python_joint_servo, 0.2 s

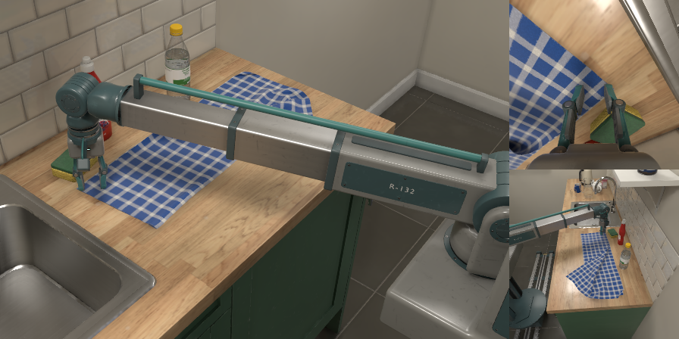R joints -22 93 174 204 0 -93 -117, 828 311 187, 0 0 -100, 65 76 0, 34. Torso joints 625. Base. Camera -102 983 1124, 46 -63 -63, -79 -61 4
arm.servo_j([-0.379, 1.618, 0.174, 0.204, 0.003, -1.615, -2.049])
arm.gripper.move(0.034)
torso.move(0.625)
base.move(0.000, 0.000, 0.000)

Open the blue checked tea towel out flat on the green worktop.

arm.servo_j([-0.378, 1.617, 0.174, 0.203, 0.003, -1.614, -2.050])
arm.gripper.move(0.026)
